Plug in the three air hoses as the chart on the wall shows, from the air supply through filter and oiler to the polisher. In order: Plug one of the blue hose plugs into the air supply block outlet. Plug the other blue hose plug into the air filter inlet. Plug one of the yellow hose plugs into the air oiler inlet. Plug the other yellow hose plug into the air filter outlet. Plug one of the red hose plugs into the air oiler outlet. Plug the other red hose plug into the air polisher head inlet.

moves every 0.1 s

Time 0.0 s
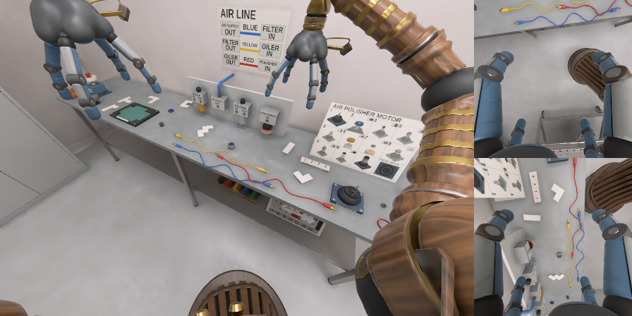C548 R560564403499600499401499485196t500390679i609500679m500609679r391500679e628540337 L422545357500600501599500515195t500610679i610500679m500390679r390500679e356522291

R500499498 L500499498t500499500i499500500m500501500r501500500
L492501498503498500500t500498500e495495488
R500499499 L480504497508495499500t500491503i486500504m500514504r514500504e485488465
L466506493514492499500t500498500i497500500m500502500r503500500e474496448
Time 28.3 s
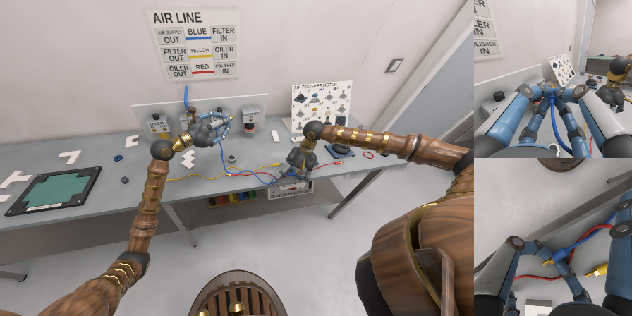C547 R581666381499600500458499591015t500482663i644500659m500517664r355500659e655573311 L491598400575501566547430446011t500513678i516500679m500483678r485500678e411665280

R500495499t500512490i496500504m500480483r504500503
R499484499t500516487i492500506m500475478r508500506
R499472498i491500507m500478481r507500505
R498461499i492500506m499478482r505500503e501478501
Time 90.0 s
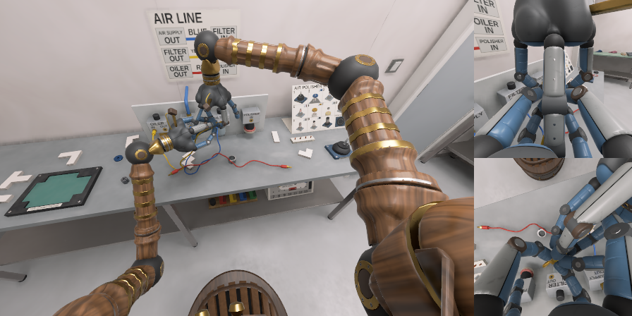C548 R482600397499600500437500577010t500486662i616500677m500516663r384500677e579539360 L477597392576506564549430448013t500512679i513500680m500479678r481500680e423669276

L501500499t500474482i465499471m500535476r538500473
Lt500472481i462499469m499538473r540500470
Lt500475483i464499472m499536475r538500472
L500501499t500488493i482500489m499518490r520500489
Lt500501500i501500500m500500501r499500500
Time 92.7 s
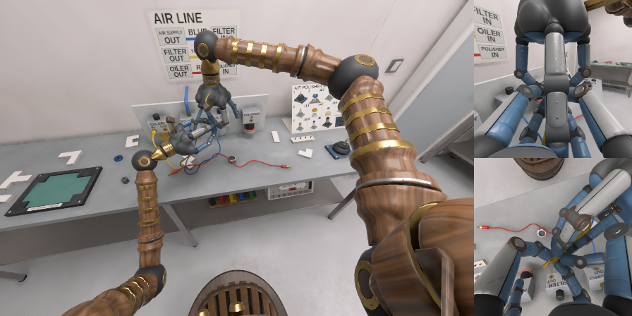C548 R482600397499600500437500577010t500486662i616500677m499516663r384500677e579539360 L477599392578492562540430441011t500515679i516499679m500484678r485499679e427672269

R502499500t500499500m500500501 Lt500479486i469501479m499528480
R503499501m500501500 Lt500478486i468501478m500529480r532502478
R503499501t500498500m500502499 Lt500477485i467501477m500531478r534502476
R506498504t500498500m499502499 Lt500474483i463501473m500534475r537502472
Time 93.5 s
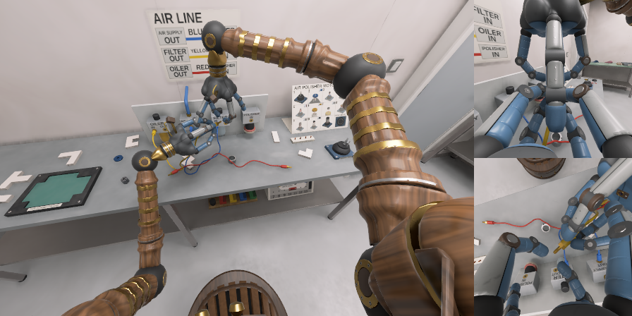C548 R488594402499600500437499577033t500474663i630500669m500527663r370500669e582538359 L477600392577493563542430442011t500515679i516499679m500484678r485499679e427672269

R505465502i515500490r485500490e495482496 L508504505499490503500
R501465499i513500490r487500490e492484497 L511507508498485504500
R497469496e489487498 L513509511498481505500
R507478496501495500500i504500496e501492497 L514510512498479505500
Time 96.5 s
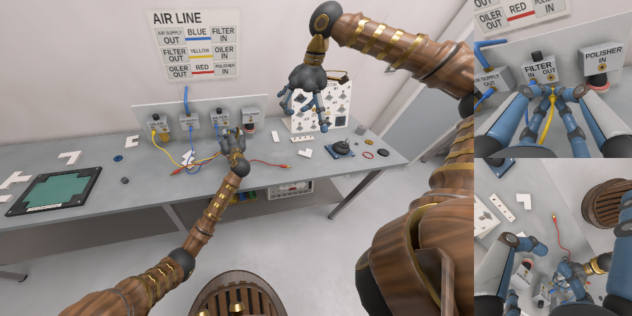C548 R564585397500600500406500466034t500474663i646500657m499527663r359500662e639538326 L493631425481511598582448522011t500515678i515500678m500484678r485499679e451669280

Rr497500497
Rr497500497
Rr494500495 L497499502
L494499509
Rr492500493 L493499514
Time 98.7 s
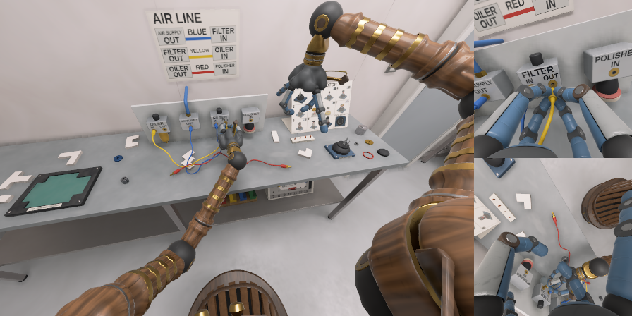C548 R564585396500600500406500467034t500474663i646500657m499527663r354500658e639538326 L490632435481511598582448522011t500514678i515500678m500484678r485499679e450666286

L498499503
L498499504
L498499504
L498500502
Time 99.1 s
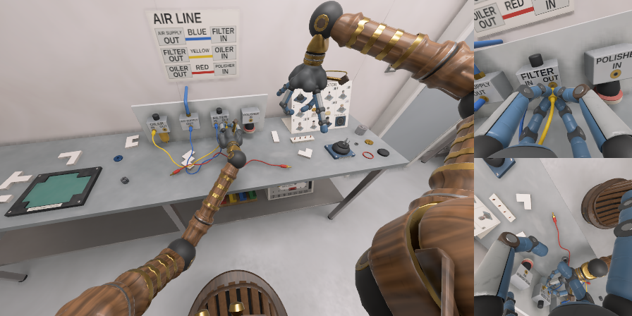C547 R564585397500600500406500467034t500474663i646500657m499527663r354500658e639538326 L490631436481511598582448522011t500514678i515499678m500484678r485499679e450665287

hold
hold
L498499503
L497499504
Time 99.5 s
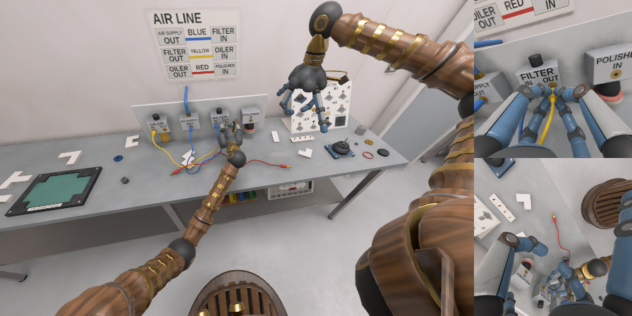C547 R564585397500600500406500467034t500474663i646500657m499527663r354500658e639538327 L490631437481511598582448522011t500514678i515499678m500484678r485499679e450665288

hold
L498499502
hold
hold
L498499503
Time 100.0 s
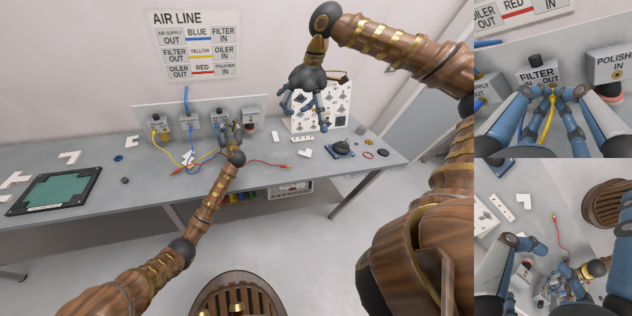C547 R564585397500600500406500467034t500474663i646500657m499527663r354500658e639538327 L490631437481511598582448522011t500514678i515499678m500484678r485499679e450665288

L497500506
L497500509
L496499511
L495499512
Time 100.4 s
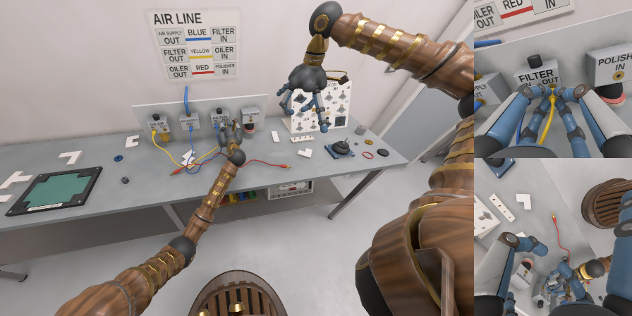C547 R564585397500600500406500467034t500474663i646500657m499527663r354500658e639538327 L490631440481511598582448522011t500514678i515499678m500484678r485499679e451664290

L495499513
L496499511
L495500512
hold
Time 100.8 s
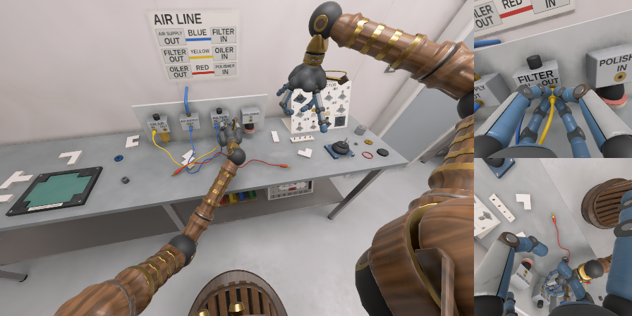C547 R564585397500600500406500467034t500474663i646500657m499527663r354500658e639538328 L490631441481511598582448522010t500513678i515498678m499483678r485499679e451663292

hold
L496499506
L497499501
L498499497
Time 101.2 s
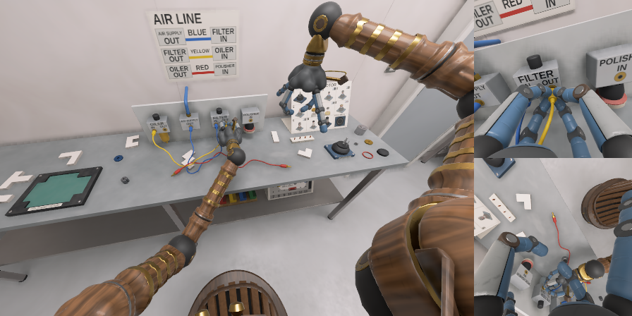C547 R564585397500600500406500467034t500474663i646500657m499527663r354500658e638538327 L489631440481511598582448522011t500514678i515499678m499483678r485499679e451664290

L499499495
R499498497500500500500
L499499496
hold
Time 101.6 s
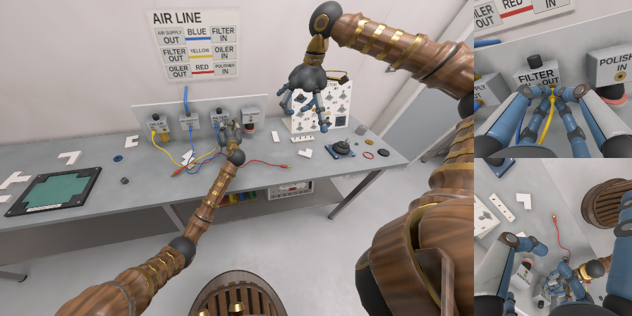C548 R564585396500600499406500467034t500474663i646500657m499527663r354500658e639538326 L489631439481511598582448522011t500514678i515499678m500484678r485499679e451664289

hold
L499499497t500475482i463501472m500536473
L499499498t500485489i475501482m500524482r527501480
Lt500506498i501501495m500500495r500501494
L500498497t500518501i519501500m501482500r481501499
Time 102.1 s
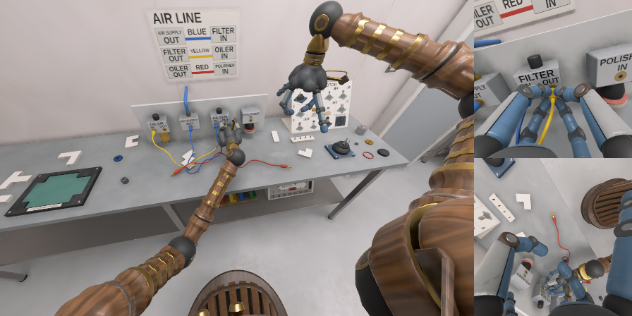C548 R564585396500600499406500467034t500474663i646500657m499527663r354500658e639538326 L489632440481511598582448522013t500516677i516500677m499484677r484500678e451664289

L501496495t500517500i523500501m501478502r478500500
L502494494t500518502i522500503m501476504r478500502
L502492495t500509501i510500502m500483503r490500502
L503488494t500504501i502500501m500488501r498500501
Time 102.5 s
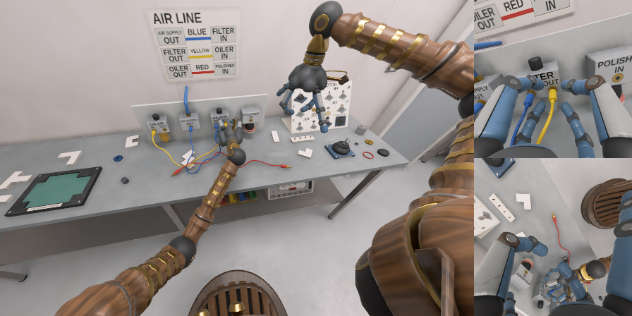C548 R564585396500600499406500467034t500474663i646500657m499527663r354500658e639538326 L490629438481511598582447522056t500536678i538500678m500461679r462500678e451664289

L504484489m500493501e500496505
L505481484500499500500m500497501
L506482476m501500501
L506483468m501502500
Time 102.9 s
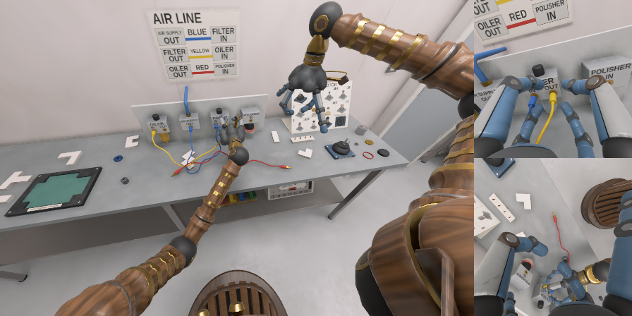C548 R564585396500600499406500467034t500474663i646500657m499527663r354500658e639538326 L493623432480511597582447522062t500537679i537500679m500455680r463500679e452664288

L492480462500501499500m501505499
R497499498500499500500 L476477460501502497500m500507499
R485502498500495500500 L467476458502502496500
R471505497500490500500 L466474457502503496500
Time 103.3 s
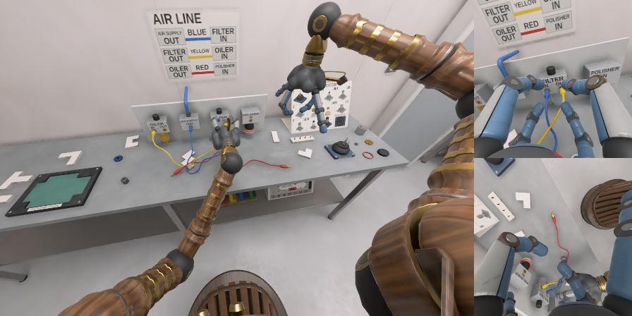C547 R563585396500600499406499465034t500473663i646500657m499527663r354500658e638539328 L487615417483511598581445520057t500537679i537500679m500461679r463500679e448670278

R457508495500485500500e479506522 L464474458502503496500
R446511493500481500500e471505527 L462475459502502496500
R440512492501479500500e466507530 L458477460502502497500
R439512492501478500500e463508530 L455480464502502497500
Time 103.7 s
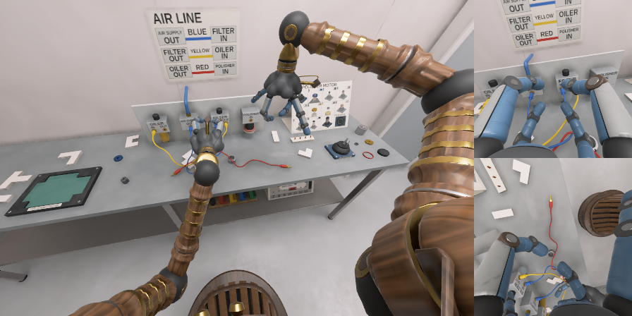C547 R540590394500600499420499440034t500474663i646500657m499527663r354500658e626541339 L469603397489509599578439514054t500537679i537500679m500463679r463500679e444674266

R439513492500477500500e460510530 L451482475502502497500
R439514492500477500500e457511529 L447484487501502497500
R439514492500478500500e454510527 L443487498501502497500
R439514492501478501500e453510524 L440489504
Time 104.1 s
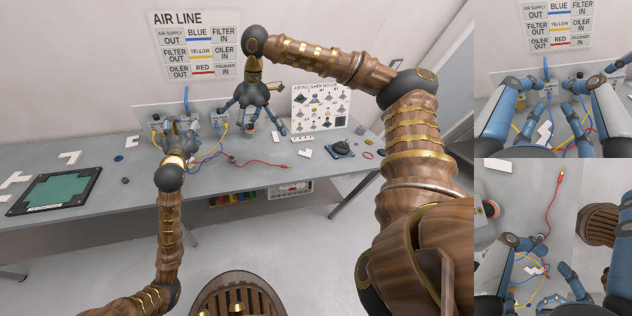C547 R513597391501600499446500416034t500474663i646500657m499527663r354500658e608545352 L447597391493508599576436510054t500537679i537500679m500463679r463500679e439676262

R438513491501478501500e452509521 L438491502501501498500
R439511491501478501500e450509519 L439492496501501498500
R439511491500478501500e446509517 L440494490501501498500
R440512492500478501500e446510514 L441495485501501499500
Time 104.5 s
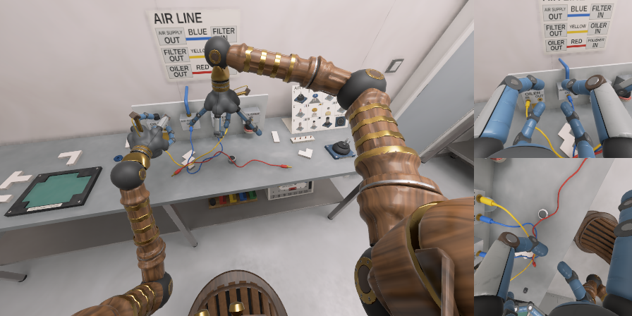C548 R486603388501600499478499402034t500474663i646500657m499527663r354500658e586548360 L421593390495507600574433508054t500537679i537500679m500463679r463500679e432675263

R440513492501477501500e444510511 L442496480501501499500
R441513492501477501500e446509507 L445496476501501499500
R441513492501478501500e445510504 L448496472501501499500
R441514492501478501500e444511501 L450495469501501499500
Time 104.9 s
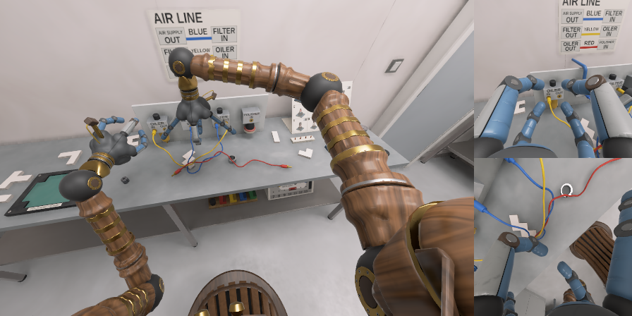C547 R463608385502600499509499400034t500474663i646500657m499527663r354500658e561551364 L400592382497506600574433506054t500537679i537500679m500463679r463500679e426675260

R441518491501479501500e443513498 L453496464500501498500
R443523492501479501500e444515495 L455497461
R448529492501480501500e448518493 L457496463501501499500
R454535491501483501500e456519491 L459495468
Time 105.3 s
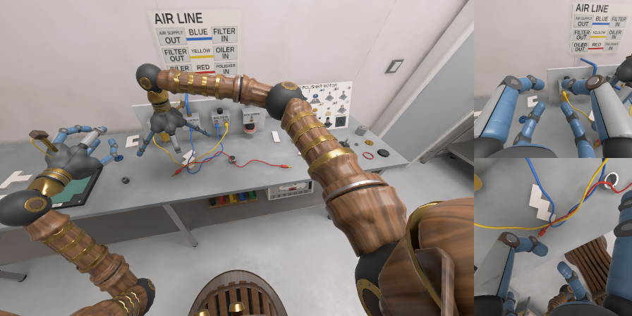C547 R435620381503600499544498410034t500474663i646500657m499527663r354500658e537558362 L376591365499505600572431504054t500537679i537500679m500463679r463500679e420674257

R464543491501487502500e466523492 L462496477500501499500
R474549493501490502500 L466498486e479495506
R486547494501494501500 L474498492
R495540494501498501500 L483497494500500500500
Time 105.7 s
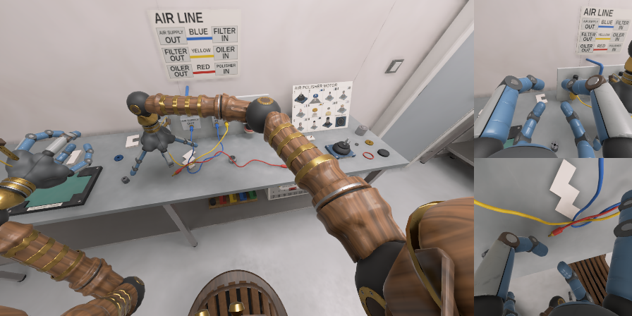C547 R422639378502600499558498419034t500473663i646500657m499527663r354500658e525567359 L361590358500505600571430503054t500537679i537500679m500463679r463500679e412672259

R500530496 L493498496
R502519498 L499498499
R502509498
R501502499
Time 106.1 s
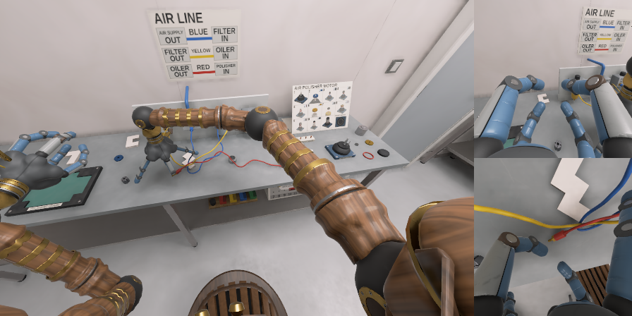C547 R421649377502600500559499419034t500474663i646500657m499527663r354500658e524573359 L358589357500505600571430503054t500537679i537500679m500463679r463500679e410671260

hold
hold
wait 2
R503499500 L502499499
R504499500 L503499499
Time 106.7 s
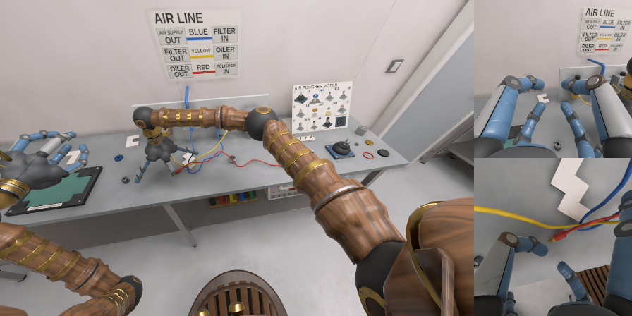C547 R421649377501600500558499419034t500473663i646500657m499527663r354500658e525573359 L359589357500505600571430503054t500537679i537500679m500463679r463500679e410672260

hold
hold
hold
R502508502500501500500
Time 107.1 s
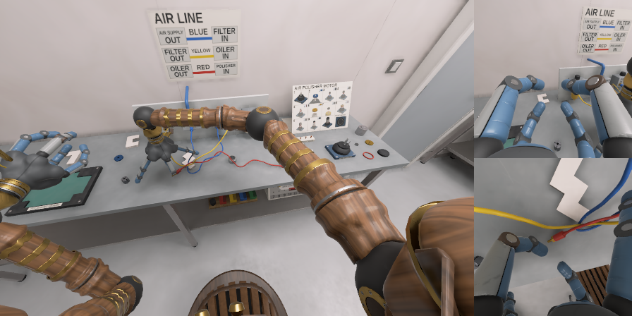C547 R422649377501600500558499419034t500474663i646500657m499527663r354500658e525574359 L359589357500505600571430503054t500537679i537500679m500463679r463500679e411672259

R504517504500502500500 L502498499
R504523505500503501500e500512499
R504524505500503501500e498510499
R503522503e497511498
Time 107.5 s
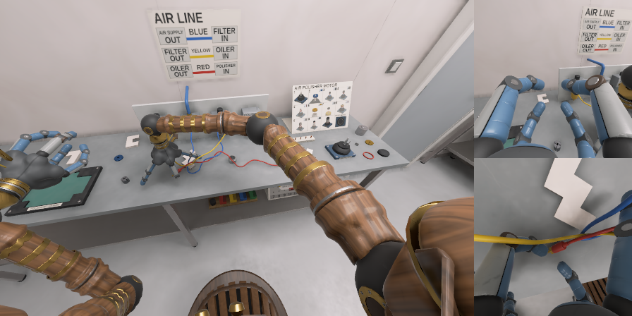C547 R423660380501600499555499416034t500474663i646500657m499527663r354500658e525578359 L359589357500505600571430503054t500537679i537500679m500463679r463500679e410671260

R502518500t500502500m501497500e497511498
R502511499t500505500m501495500e498509498
R501504499
R501501499t500504500m500495500
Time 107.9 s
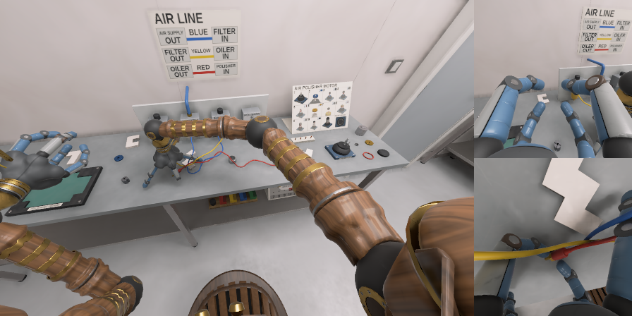C547 R423665380501600500555499417025t500478663i646500657m500523663r354500658e525581359 L359589357500505600571430503054t500537679i537500679m500463679r463500679e411672259

R501502499t500504500m500495500
R501502499t500504500m500495500
R501501499t500505500m500495500
R501499499t500505500m500495500 L501499499
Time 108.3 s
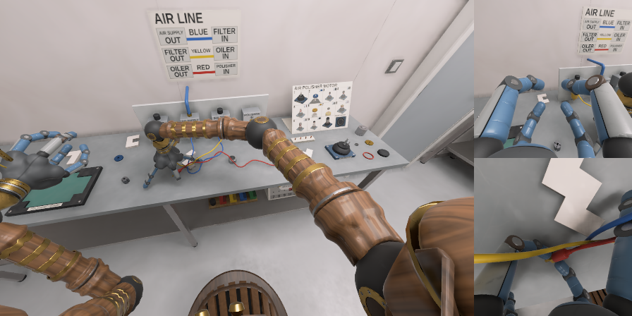C547 R423666380501600500555499417015t500483663i646500657m500517663r354500658e525582358 L359589357500505600571430503054t500537679i537500679m500463679r463500679e411672259

R501497499t500500501m500498500
R501496499t500506496i497500503m500489493r503500502
R501495499t500513490i493500506m500479484r508500506
R501487499t500519485i493500506m500473476r508500506
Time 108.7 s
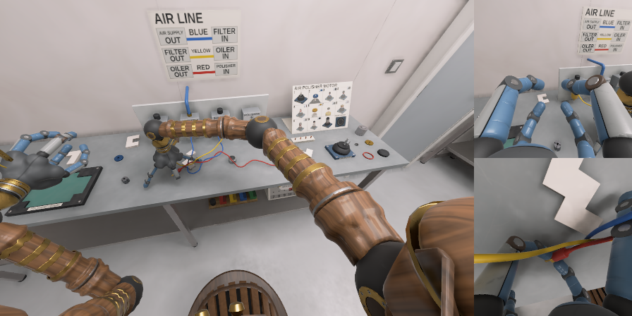C547 R423664380501600500555499417011t500485663i642500661m500515662r359500661e525581358 L359590357500505600571430503054t500537679i537500679m500463679r463500679e411672259

R501476499i492500506m500475478r508500506
R502465499i492500506m500475478r508500506
R503457500500501500500i492500506r508500505e501478502
R508454502500503500500i492500505r508500505e504475503
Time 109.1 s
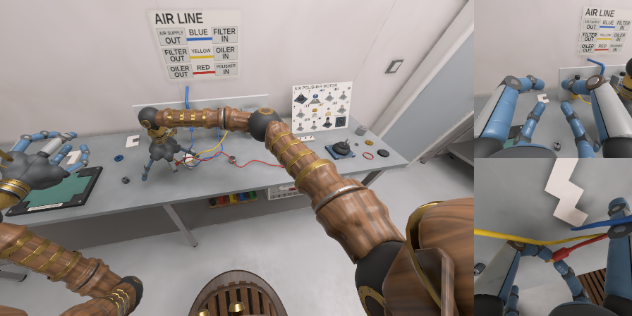C547 R424649380500600500554500416010t500485662i632500669m500515662r369500668e527575360 L359590357500505600571430503054t500537679i537500679m500463679r463500679e411672259

R513454504500504500500i492500505r508500505e508476504 Le499501501
R522456508500507499500i493500504r507500504e515479506
R530459512500511499500i492499504r507500504e521481506
R535462514499513500500r507500504e528479506
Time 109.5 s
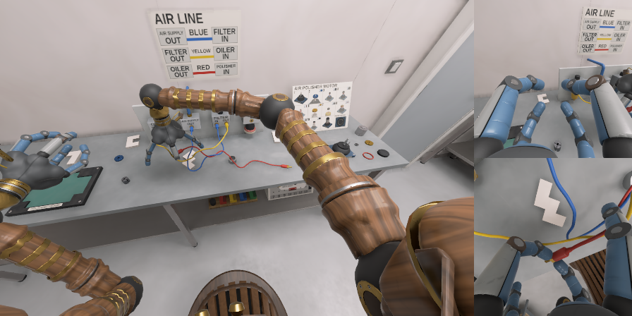C547 R432632384500600501544501410010t500485662i624500673m500515662r376500672e536565362 L359590357500504600571430503054t500537679i537500679m500463679r463500679e411672259

R537468513499513500500i494500503r506500503
R532473511499512499500i494500503r506500503
R525478509499510499500
R519485506500507499500
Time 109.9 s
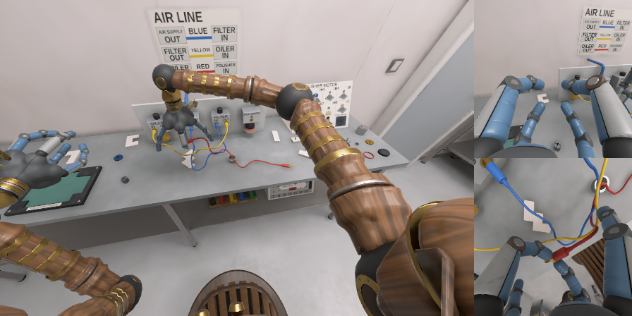C547 R446619389500600500526500403010t500485662i616500677m500515662r383500676e547558364 L359588357500505600571430503054t500537679i537500679m500463679r463500679e410671260

R513489504500505499500
R508494501
hold
R501499499
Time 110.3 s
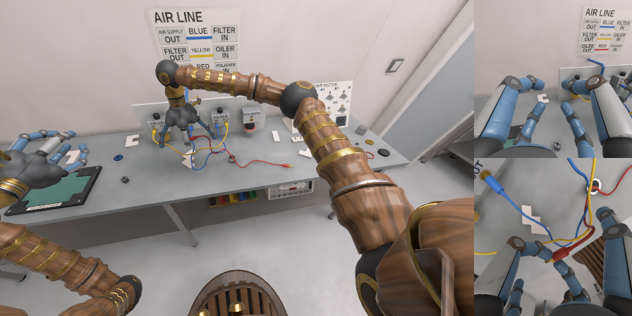C547 R448617390501600500523499403010t500485662i616500677m500515662r384500676e550556364 L359589357500505600571430503054t500537679i537500679m500463679r463500679e410671260

hold
hold
hold
B500499500
B499490501
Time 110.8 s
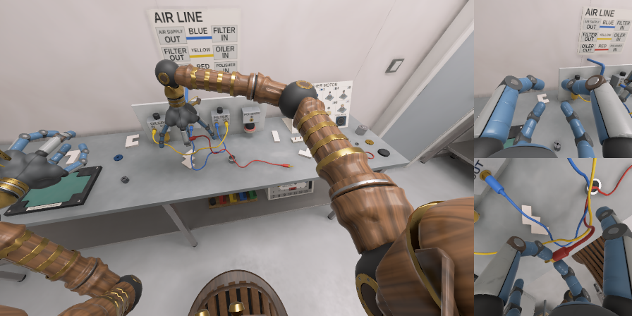C547 R448617390501600500523499403010t500485662i616500677m500515662r384500676e550556364 L359589357500505600571430503054t500537679i537500679m500463679r463500679e410671260

B497475503
B496461506
B496455506
B496457505
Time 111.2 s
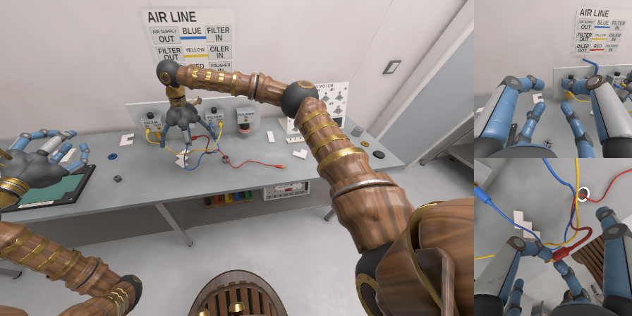C547 R449616390501600500523499403010t500485662i616500677m500515662r384500676e551556364 L360588357500504600571430503054t500537679i537500679m500463679r463500679e410671260

B497468504
B498484502
hold
hold
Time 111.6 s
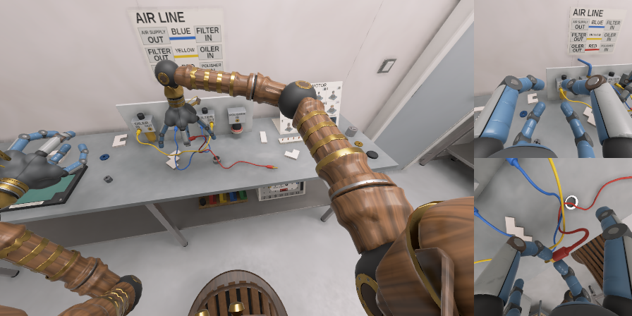C548 R447617390501600500523499403010t500485662i616500677m500515662r384500676e548556364 L358588357500505600571430504054t500537679i537500679m500463679r463500679e408671260

hold
hold
hold
hold
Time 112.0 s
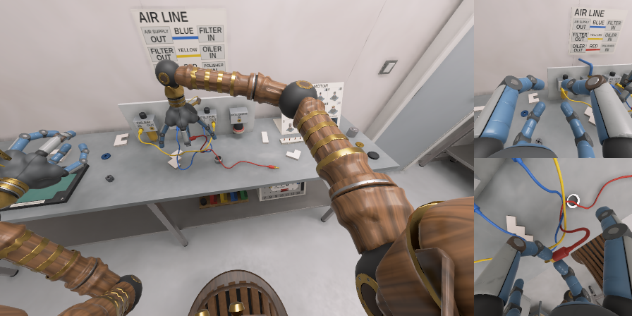C547 R448617390501600500523499403010t500485662i616500677m500515662r384500676e550556364 L359588357500505600571430503054t500537679i537500679m500463679r463500679e410671260

hold
hold
hold
hold
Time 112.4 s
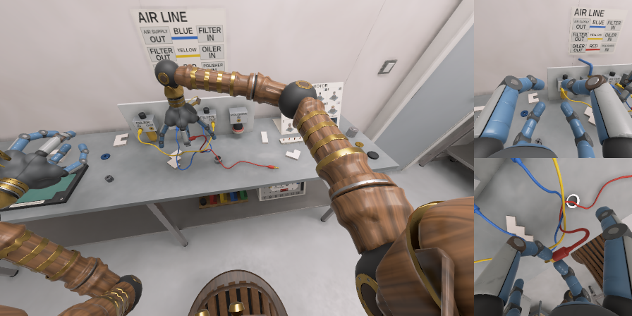C547 R448617390501600500523499403010t500485662i616500677m500515662r384500676e550556364 L359589357500505600571430503054t500537679i537500679m500463679r463500679e410671260

R503496500500510500500
R503494500500521500500
R503491501500530500500e499495499
R502489501500538500500e497493499 L503499499
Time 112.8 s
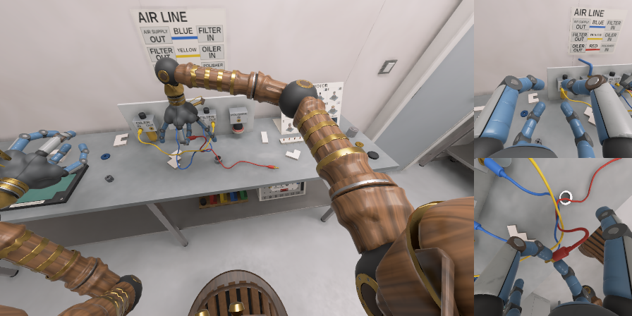C547 R448615391501600499495499400010t500485662i616500677m500515662r384500676e550555364 L359589357500505600571430503054t500537679i537500679m500463679r463500679e410671260

R502488501500542500500e497493499 L512498499500504500500
R503488501500544500500e497493499 L524497500500508500500
R504488502500545500500e500491498 L538497502500512500500
R504488502500544500500e497493499 L548497504500515500500
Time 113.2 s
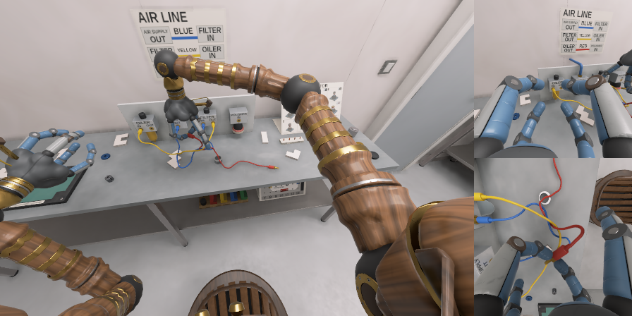C547 R449610392500600499434499425010t500485662i616500677m501515662r384500676e550551364 L369588358511505599571430496054t500537679i537500679m500463679r463500679e410671260

R504488502500544500500e497493499 L553496504500517500500
R503488500500545500500e499490498 L556496504500519500500
R503488500500545500500e498491498 L557496504500519500500
R502487501500544500500e497492498 L556496504500519500500
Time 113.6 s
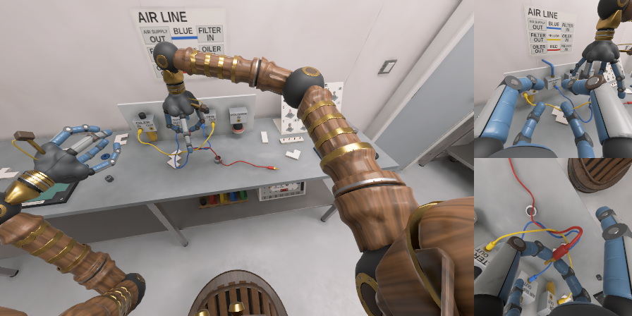C547 R451605394500600500401500485010t500485662i616500677m501515662r384500676e551546363 L393587359536505593567430478054t500537679i537500679m500463679r463500679e412672262

R503487501499543500500e497492498 L555495505501519500500
R503488501499542500500e498492498 L552495504501518500500
R503490501500537500500e498493498 L546496504500515500500
R502491500500530500500e498494498 L537497503500512500500
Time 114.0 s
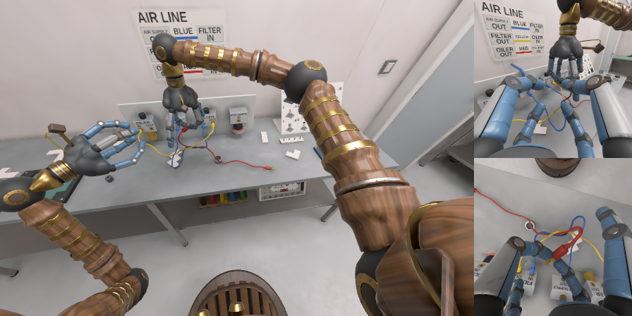C547 R452600395499600500411500546010t500485662i616500677m500515662r384500676e550542362 L416585361558504582560430461054t500537679i537500679m500463679r463500679e413671265

R502493499500522500500 L527498501500509500500
R501495499500514500500 L518498500500506501500
R501498499500507501500 L510499500500504501500
hold
